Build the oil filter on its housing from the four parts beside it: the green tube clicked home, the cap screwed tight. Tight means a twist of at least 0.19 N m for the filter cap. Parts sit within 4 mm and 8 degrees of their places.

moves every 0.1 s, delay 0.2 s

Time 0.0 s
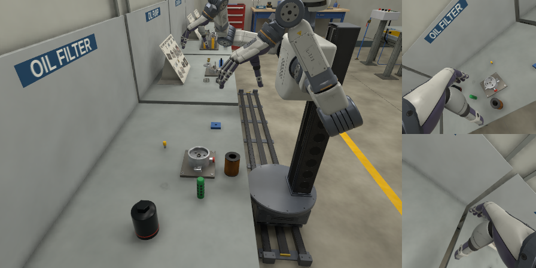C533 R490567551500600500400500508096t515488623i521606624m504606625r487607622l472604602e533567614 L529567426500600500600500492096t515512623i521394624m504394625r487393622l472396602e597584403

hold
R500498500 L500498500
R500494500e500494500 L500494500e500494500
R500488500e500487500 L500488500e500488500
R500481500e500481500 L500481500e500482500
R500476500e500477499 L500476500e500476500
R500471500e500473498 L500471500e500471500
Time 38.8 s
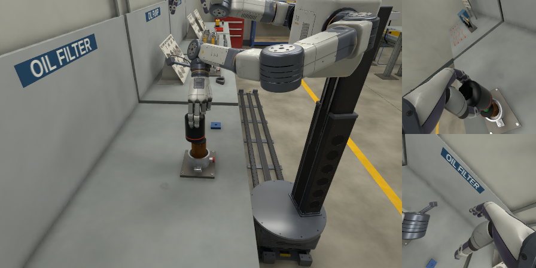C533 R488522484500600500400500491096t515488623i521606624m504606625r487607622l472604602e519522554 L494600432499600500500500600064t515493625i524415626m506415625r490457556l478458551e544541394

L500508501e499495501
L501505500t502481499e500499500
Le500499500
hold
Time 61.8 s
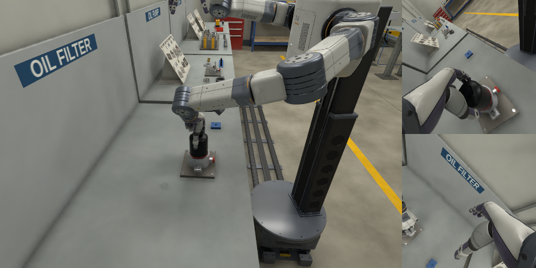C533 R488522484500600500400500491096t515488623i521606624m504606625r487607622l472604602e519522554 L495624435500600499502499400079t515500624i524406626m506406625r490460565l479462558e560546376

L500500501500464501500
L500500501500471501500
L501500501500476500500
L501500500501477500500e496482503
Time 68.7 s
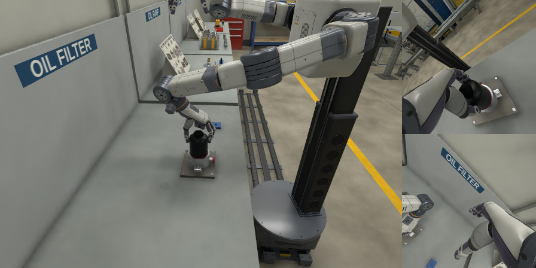C533 R488522484500600500400500491096t515488623i521606624m504606625r487607622l472604602e519522554 L495625435500600500400500495063t518491625i524413626m504415626r490457556l478458551e538550406

L500491499500495500500t500503500i500497500m500497500
L500480500t501500500i500499500m501500500
L502467501500491500500t501501500i500498500m500499500
L505459502500480500500t500503500i500497500m500498500
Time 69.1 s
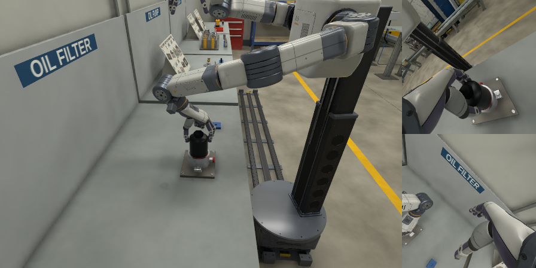C533 R487522484500600500400500491096t515488623i521606624m504606625r487607622l472604602e519522554 L495622435500600500401500490068t518494625i524411626m504412626r490457556l478458551e538547405

L512458505500468500500t499515500i500485500m500485500r500502504l501502502e516479467
L520463508500463499500t498513500i500489500m501494500r500501504l500501503
L526472511501464499500t498511499i499492499m502489499r500502507l501502506
L528480513501469500500t498507498i499496499m501491500l500500504
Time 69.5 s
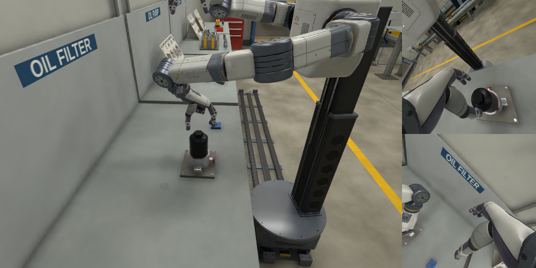C533 R488522484500600500400500491096t515488623i521606624m504606625r487607622l472604602e519522554 L499606437500600499410499456091t517505625i524398626m505402626r490459559l478460553e544540393

L523488512501478500500m501491500r500500504l500500502
L516493509501486499500r500500502l500500502
L508497505501493499500r500500502
hold
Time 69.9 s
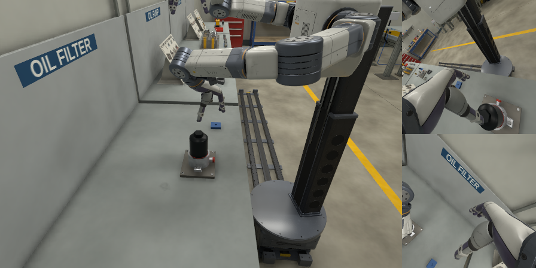C533 R488522484500600500400500491096t515488623i521606624m504606625r487607622l472604602e519522554 L508600441500600500430500429096t516512623i523396625m506394626r490459564l478460557e553538382

Lr500500502l501500501
hold
hold
Ll500501501
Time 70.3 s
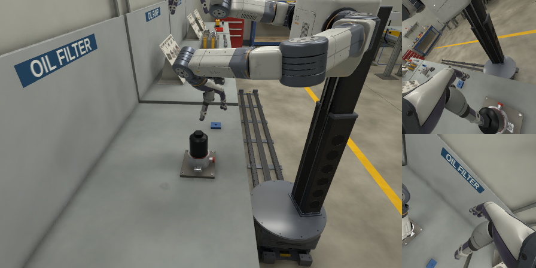C533 R488522484500600500400500491096t515488623i521606624m504606625r487607622l472604602e519522554 L509600441500600500431500427096t515512623i523396625m506394626r490459566l479460559e554538381

hold
hold
hold
hold
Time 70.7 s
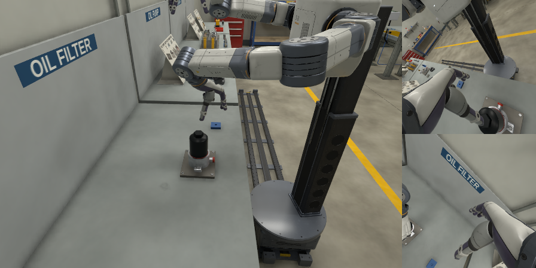C533 R488522484500600500400500491096t515488623i521606624m504606625r487607622l472604602e519522554 L509600441500600501431501428096t515513623i523396625m506394626r490459566l478461560e554538381

hold
hold
hold
hold
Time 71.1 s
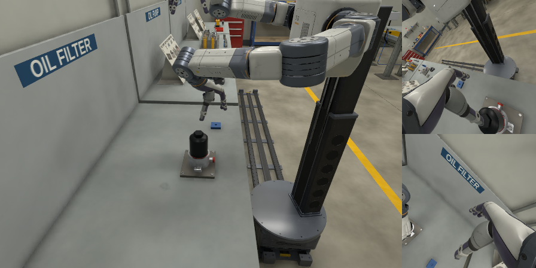C533 R488522484500600500400500491096t515488623i521606624m504606625r487607622l472604602e519522554 L509600441500600501431501428096t515512623i523396625m506394626r490459566l478461560e554538381

done
